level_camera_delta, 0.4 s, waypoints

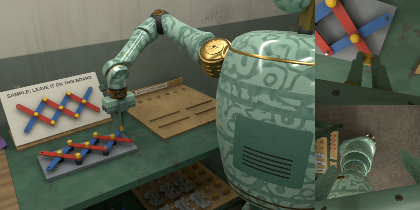R 705 296 908, 0 100 0, 82 0 -57, 110. L -149 537 972, 1 100 0, 84 -1 55, 15. Base. Camera 628, -1 42 91, 100 3 0

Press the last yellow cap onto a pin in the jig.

R500500500500500500500 L452508439500501500485 B500500500
